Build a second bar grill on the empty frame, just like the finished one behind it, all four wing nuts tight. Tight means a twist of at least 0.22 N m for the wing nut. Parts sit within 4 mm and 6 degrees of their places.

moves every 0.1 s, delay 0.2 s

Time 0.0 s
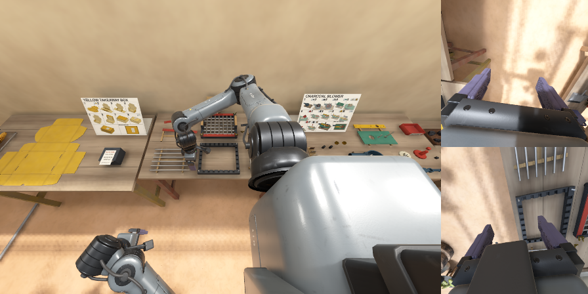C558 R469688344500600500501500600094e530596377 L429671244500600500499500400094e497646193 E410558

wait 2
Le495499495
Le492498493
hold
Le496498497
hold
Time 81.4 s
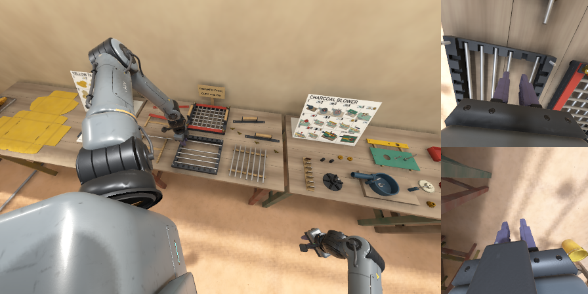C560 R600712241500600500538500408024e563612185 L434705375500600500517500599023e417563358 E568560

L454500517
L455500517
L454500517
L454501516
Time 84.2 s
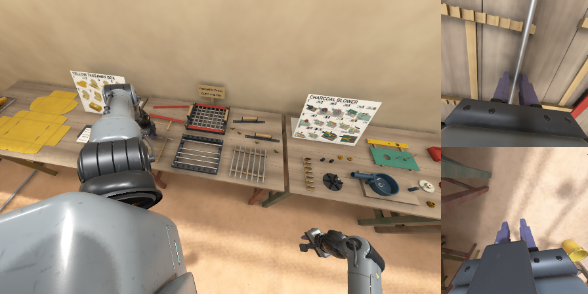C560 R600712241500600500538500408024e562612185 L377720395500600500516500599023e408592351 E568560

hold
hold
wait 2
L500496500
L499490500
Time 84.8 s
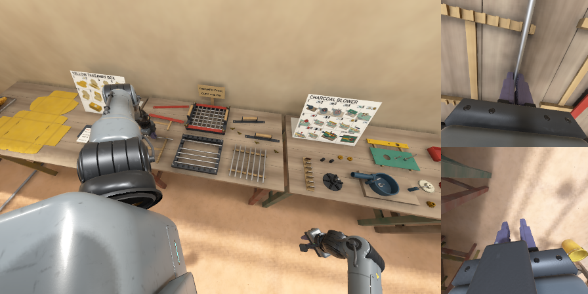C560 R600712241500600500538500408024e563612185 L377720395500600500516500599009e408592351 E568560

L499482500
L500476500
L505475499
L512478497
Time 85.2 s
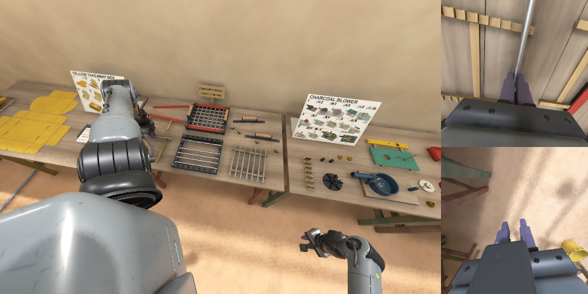C560 R600712241500600500538500408024e562612185 L377716395500600501516499599009e409588353 E568560

L525486495
L536493493
L543497489
L545499488
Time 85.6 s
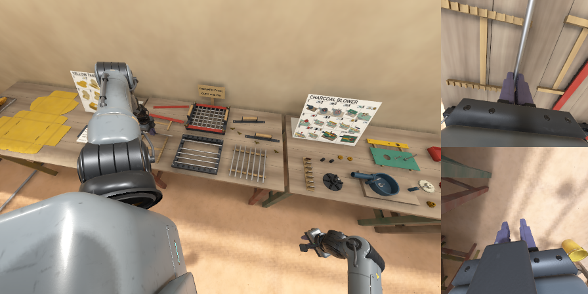C560 R600712241500600500538500408024e563612185 L383707393500600501516499599009e412575356 E568560

L546501488500501500500
L545501488
L546501489
L547501488499500500500
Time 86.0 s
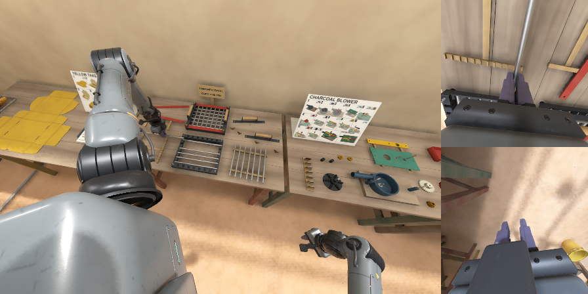C560 R600712241501600500538500408024e562612185 L402707389500600501516499599009e415567358 E568560

L548501487
L548500487
L547500487
L546500488
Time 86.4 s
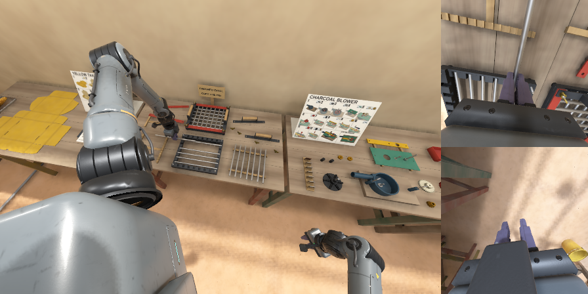C560 R600712241501600500538500408024e562612185 L423707383500600500517500599009e417566358 E568560

L546500488
L546500488
L542501489
L536502490
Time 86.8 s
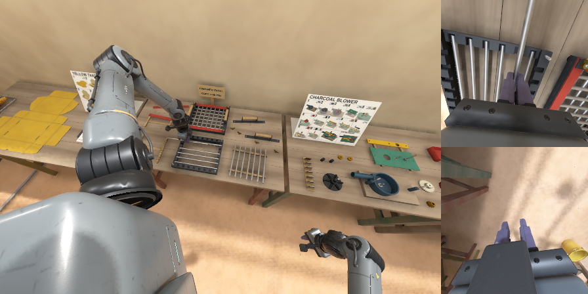C560 R600712241501600500538500408024e562612185 L443707378500600500517500599009e417570358 E568560

L526506494
L516510497
L508514499
L503516500500501500500
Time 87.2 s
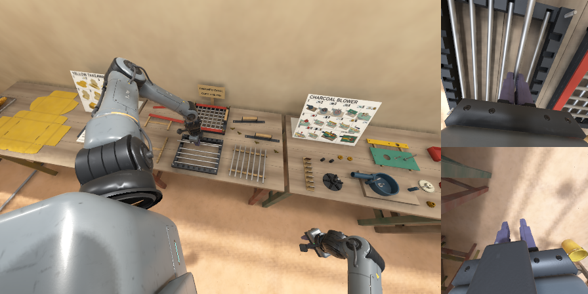C560 R600712241501600500538500408024e562612185 L459709374500600500517500599009e418579358 E568560

L500514500
L499509500
L499504500
L500501500
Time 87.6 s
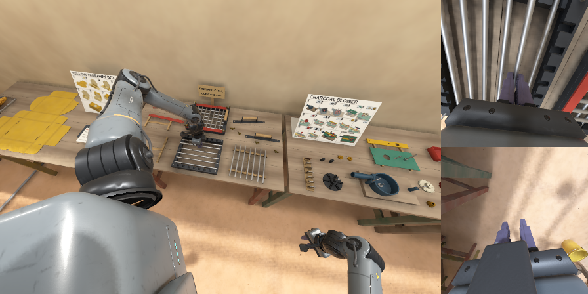C560 R600712241501600500538500408024e562612185 L461715373500600500517500598009e419586357 E568560

hold
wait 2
L501500502
L501501503
L502502503
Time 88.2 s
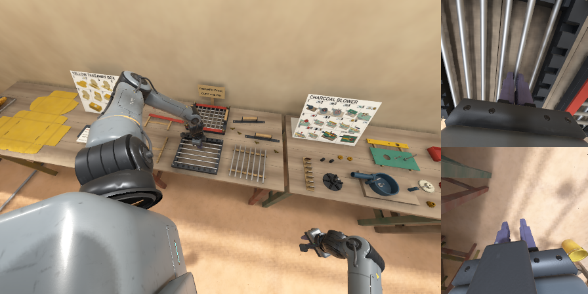C560 R600712241500600500538500408024e562612185 L461716373500600500517500598009e419587357 E568560

L502503502500499500500
L501503501
L500502501
L500502502
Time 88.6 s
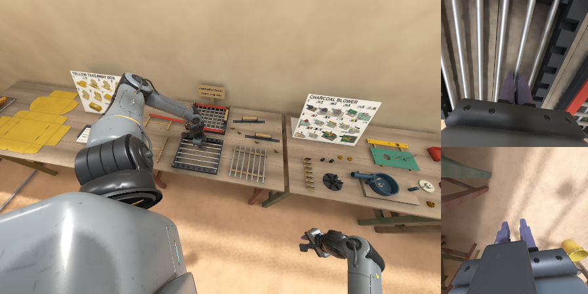C560 R600712241500600500538500408024e563612185 L462717375500600500517500599009e419589357 E568560

L500502501
L500502501
hold
L500500501
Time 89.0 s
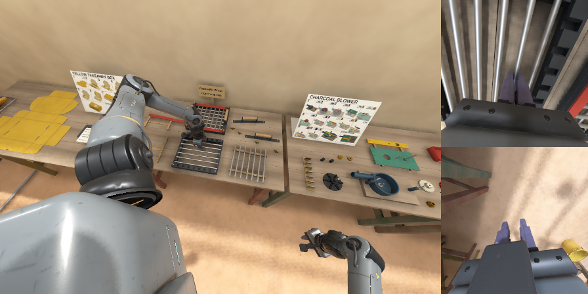C560 R600712240500600500538500408024e562612185 L462719375500600500517500599009e420590356 E568560

hold
hold
L500500501500500500514
L500500501500500500509
L500500501
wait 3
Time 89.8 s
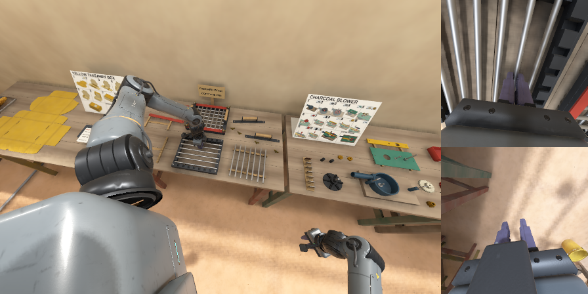C560 R600712241500600500538500408024e563612185 L462719375500600500517500599009e420591356 E568560

L500498499
L500494500
L500487501
L500480500
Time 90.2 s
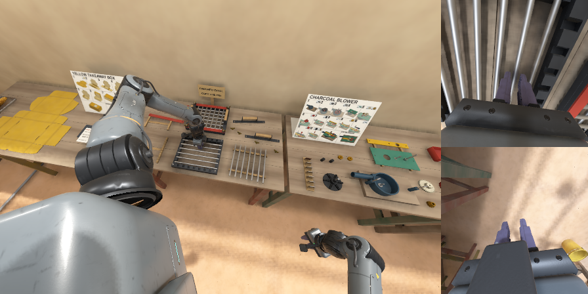C560 R600712241500600500538500408024e562612185 L462718375500600500517500599018e420591356 E568560

L501476499
L505475498500501500500
L509479496500506500500
L512488495500511500500
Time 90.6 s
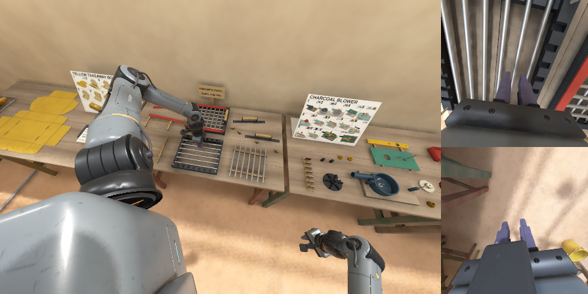C560 R600712241500600500538500408024e563612185 L462711375500600500517500599018e419583358 E568560

L514495494500514500504
L517499492500516500500
L519500492500517500500
L519500492500517500500
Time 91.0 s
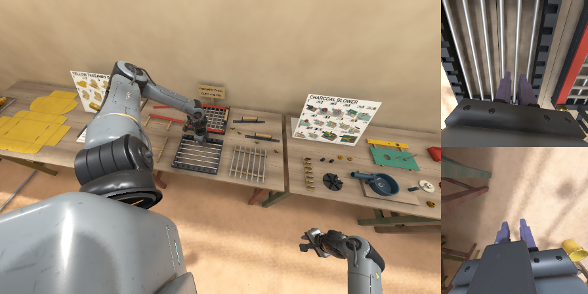C560 R600712241500600500538500408024e562612185 L468705372500600500534500594018e419580358 E568560

L520500492500516500500
L519500492500516501500
L519500492500517501500
L519500491500517500500
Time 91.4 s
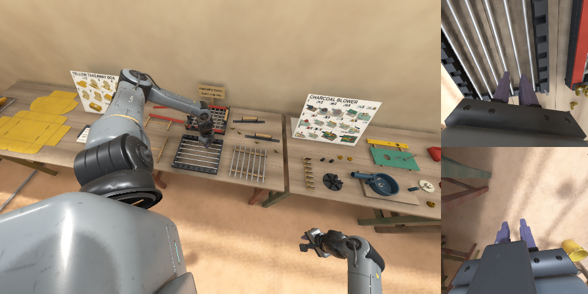C560 R600712241500600500538500408024e563612185 L476705369500600500556500583022e421586358 E568560

L519500492500516500503
L519500492500516500500
L520500492500516500500
L519500492500516500500
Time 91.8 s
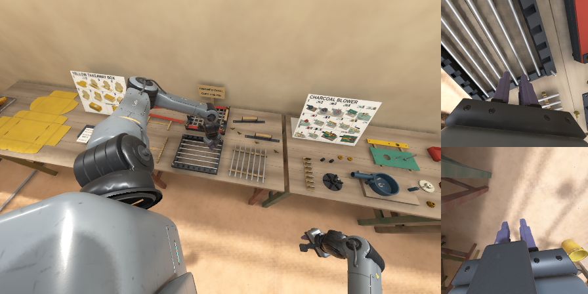C560 R600712241500600500538500408024e563612185 L483705366500600500573500568022e425592357 E568560

L519500492500516500497
L520500492500517500500
L520500493500517500500
L520500492500516500507
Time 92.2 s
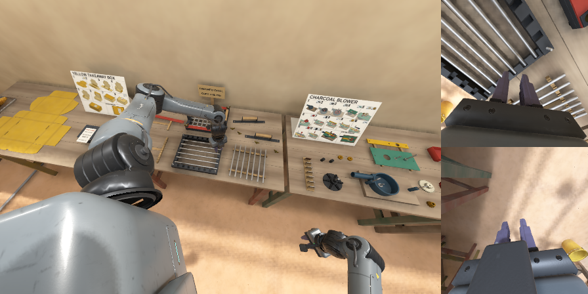C560 R600712241501600500538500408024e562612185 L492705362500600500588500548025e429598357 E568560

L519500492500516500500
L518500492500516500500
L519500491500516500500
L519500491500516500500
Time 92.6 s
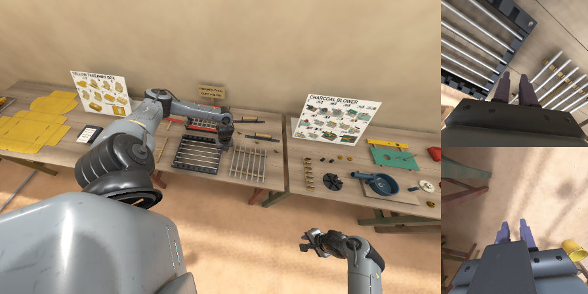C560 R600712241501600500538500408024e562612185 L502705359500600500598500521022e435603356 E568560

L519501492500516500505
L517502493500517500500
L515503494500516500497
L512505496500513500500
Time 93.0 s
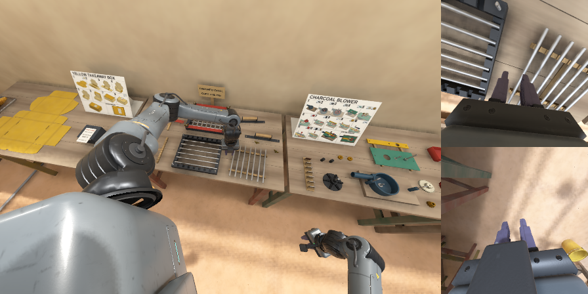C560 R600712241501600500538500408024e562612185 L509705356500600500600500499027e442607354 E568560

L509509497500509500500
L508514497
L506515497500501500500
L503513498
